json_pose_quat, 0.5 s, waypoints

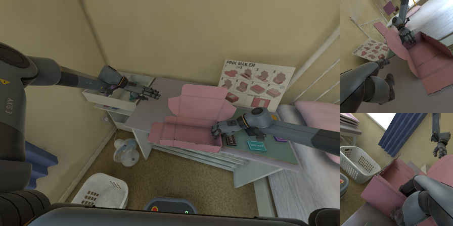R 467 -250 799, 1 14 -99, 7 99 14, 3, tips 16 40 122, 25 59 124, 6 60 123, -14 60 120. L 624 193 902, 2 -17 -98, -9 98 -17, 49, tips 28 -82 93, 33 -143 96, 6 -153 102, -22 -144 97. Base. Head 3 48. Camera 129 5 1362, 67 3 -74, 5 -100 0
{"right": {"position": [0.467, -0.250, 0.799], "rotation": [0.001, 0.037, 0.997, 0.068], "gripper": 0.003, "thumb": [0.016, 0.040, 0.122], "index": [0.025, 0.059, 0.124], "middle": [0.006, 0.060, 0.123], "ring": [-0.014, 0.060, 0.120]}, "left": {"position": [0.624, 0.193, 0.902], "rotation": [0.007, -0.048, 0.995, -0.087], "gripper": 0.049, "thumb": [0.028, -0.082, 0.093], "index": [0.033, -0.143, 0.096], "middle": [0.006, -0.153, 0.102], "ring": [-0.022, -0.144, 0.097]}, "base": [0.000, 0.000, 0.000], "head": [0.052, 0.839]}

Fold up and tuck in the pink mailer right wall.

{"right": {"position": [0.488, -0.205, 0.799], "rotation": [-0.003, -0.011, 0.998, 0.068], "gripper": 0.000, "thumb": [0.021, 0.067, 0.109], "index": [0.023, 0.040, 0.115], "middle": [0.006, 0.052, 0.120], "ring": [-0.015, 0.055, 0.118]}, "left": {"position": [0.604, 0.250, 0.902], "rotation": [0.009, -0.094, 0.992, -0.087], "thumb": [0.028, -0.082, 0.092], "index": [0.034, -0.143, 0.096], "middle": [0.006, -0.152, 0.102], "ring": [-0.022, -0.144, 0.098]}, "base": [0.000, 0.000, -0.092], "head": [0.055, 0.838]}
